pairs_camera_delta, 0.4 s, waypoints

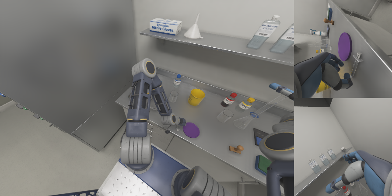R 402 -28 260, 22 -70 68, 97 8 -23, 81, tips 13 -10 103, 18 89 104, 3 90 105, -11 90 102. L 250 194 770, 9 20 98, -98 -14 12, 15, tips 14 -20 90, 14 -59 92, 5 -36 62, -9 -34 56. Camera 743, 0 -65 -76

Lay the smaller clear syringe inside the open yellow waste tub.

R: position x=+0 y=+0 z=+0 rotation rx=+0.1 ry=+0.0 rz=+0.0 | L: position x=-5 y=+22 z=+11 rotation rx=-3.6 ry=-0.7 rz=-0.1 grip=+1 thumb thumb_x=+0 thumb_y=+0 thumb_z=+0 index index_x=+0 index_y=+0 index_z=-1 middle middle_x=+0 middle_y=+0 middle_z=+0 ring ring_x=+0 ring_y=+0 ring_z=+0
